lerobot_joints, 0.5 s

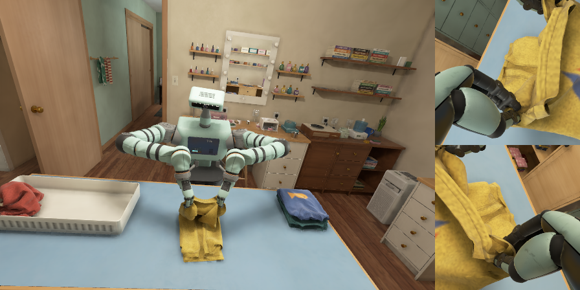R joints 103 52 -71 98 109 -90 72, 564 -70 941, -22 -10 -97, 89 40 -24, 0, tips 14 37 102, 19 49 105, 4 47 104. L joints 109 57 -80 100 111 -83 67, 558 85 943, -22 11 -97, -87 43 24, 0, tips 12 -36 102, 19 -47 105, 7 -47 105. Torso joints 156. Base. Camera 1222 -53 1514, -91 12 -41, 8 99 11
{"right_j1.pos": 103.0, "right_j2.pos": 52.4, "right_j3.pos": -71.4, "right_j4.pos": 97.8, "right_j5.pos": 108.7, "right_j6.pos": -90.5, "right_j7.pos": 72.3, "right_grip.pos": 0, "right_thumb_x.pos": 14.3, "right_thumb_y.pos": 37.2, "right_thumb_z.pos": 102.0, "right_index_x.pos": 18.5, "right_index_y.pos": 49.2, "right_index_z.pos": 105.3, "right_middle_x.pos": 4.0, "right_middle_y.pos": 46.6, "right_middle_z.pos": 104.3, "left_j1.pos": 108.7, "left_j2.pos": 56.7, "left_j3.pos": -79.8, "left_j4.pos": 100.1, "left_j5.pos": 111.2, "left_j6.pos": -82.9, "left_j7.pos": 67.3, "left_grip.pos": 0, "left_thumb_x.pos": 12.1, "left_thumb_y.pos": -36.5, "left_thumb_z.pos": 102.3, "left_index_x.pos": 19.3, "left_index_y.pos": -46.9, "left_index_z.pos": 104.9, "left_middle_x.pos": 7.1, "left_middle_y.pos": -47.2, "left_middle_z.pos": 104.9, "t1.pos": 155.6, "forward.pos": 0.0, "left.pos": 0.0, "turn_left.pos": 0.0}

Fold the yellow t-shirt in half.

{"right_j1.pos": 102.8, "right_j2.pos": 52.0, "right_j3.pos": -71.4, "right_j4.pos": 96.9, "right_j5.pos": 108.7, "right_j6.pos": -90.4, "right_j7.pos": 71.7, "right_grip.pos": 1, "right_thumb_x.pos": 18.7, "right_thumb_y.pos": 68.1, "right_thumb_z.pos": 81.6, "right_index_x.pos": 15.7, "right_index_y.pos": 22.9, "right_index_z.pos": 90.9, "right_middle_x.pos": 4.2, "right_middle_y.pos": 35.2, "right_middle_z.pos": 97.7, "left_j1.pos": 108.4, "left_j2.pos": 56.3, "left_j3.pos": -79.8, "left_j4.pos": 99.2, "left_j5.pos": 111.3, "left_j6.pos": -82.8, "left_j7.pos": 66.7, "left_grip.pos": 1, "left_thumb_x.pos": 18.3, "left_thumb_y.pos": -68.1, "left_thumb_z.pos": 80.8, "left_index_x.pos": 15.7, "left_index_y.pos": -22.0, "left_index_z.pos": 90.7, "left_middle_x.pos": 4.5, "left_middle_y.pos": -34.1, "left_middle_z.pos": 97.8, "t1.pos": 155.7, "forward.pos": 1.9, "left.pos": 0.4, "turn_left.pos": 0.0}
